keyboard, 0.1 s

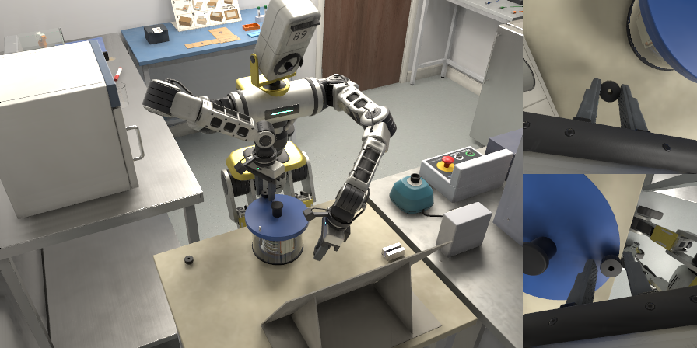R -14 914 1138, 0 100 0, -75 0 66, 36. L 131 983 958, -34 94 4, 13 0 99, 25. Base. Camera 1061, -2 59 80, 100 3 0

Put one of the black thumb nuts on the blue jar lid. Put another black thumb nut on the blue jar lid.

R> r1 q13 x1 L> x5
